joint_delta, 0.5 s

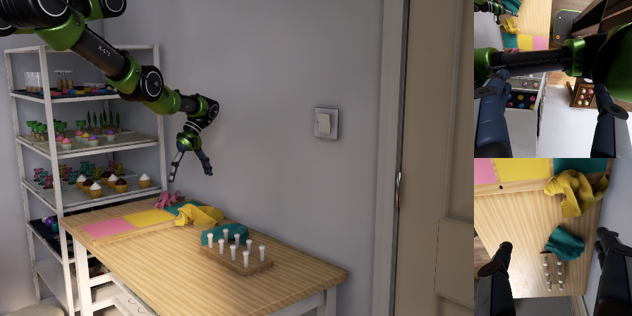R joints -24 53 27 17 -116 26, 605 45 989, 0 0 -100, 100 0 0, 126, tips 0 -75 146, 12 74 147, -12 74 147. L joints 9 93 120 6 107 -5, 225 256 1654, 0 0 -100, -100 0 0, 126, tips 0 75 145, 12 -74 147, -12 -74 147. Torso joints 770. Base. Camera -204 -1303 1383, 59 78 -21, 80 -60 -3

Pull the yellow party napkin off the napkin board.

R509454592573510616500 B500500500
